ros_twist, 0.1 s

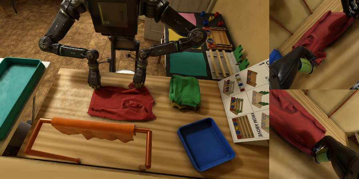R 382 -94 19, -3 0 -100, 100 7 -3, 0, tips 15 41 123, 19 56 125, 4 54 124, -13 50 122, -28 52 109. L 344 165 26, -3 0 -100, -98 20 3, 0, tips 15 -46 121, 20 -58 124, 4 -55 124, -13 -53 122, -28 -55 109. Base. Camera 862 196 812, -51 -5 -86, -9 100 0

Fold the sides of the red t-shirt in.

right_twist: {linear: {x: 0.019, y: 0.000, z: 0.046}, angular: {x: 0.01, y: 0.24, z: 0.00}}
right_gripper: {position: 0.000}
right_thumb: {thumb_x: 0.000, thumb_y: 0.000, thumb_z: 0.000}
right_index: {index_x: 0.000, index_y: 0.000, index_z: 0.000}
right_middle: {middle_x: 0.000, middle_y: 0.000, middle_z: 0.000}
right_ring: {ring_x: 0.000, ring_y: 0.000, ring_z: 0.000}
right_little: {little_x: 0.000, little_y: 0.000, little_z: 0.000}
left_twist: {linear: {x: 0.037, y: -0.008, z: 0.083}, angular: {x: 0.01, y: 0.25, z: 0.10}}
left_gripper: {position: 0.000}
left_thumb: {thumb_x: 0.000, thumb_y: 0.000, thumb_z: 0.000}
left_index: {index_x: 0.000, index_y: 0.000, index_z: 0.000}
left_middle: {middle_x: 0.000, middle_y: 0.000, middle_z: 0.000}
left_ring: {ring_x: 0.000, ring_y: 0.000, ring_z: 0.000}
left_little: {little_x: 0.000, little_y: 0.000, little_z: 0.000}
cmd_vel: {linear: {x: 0.000, y: 0.000}, angular: {z: 0.00}}
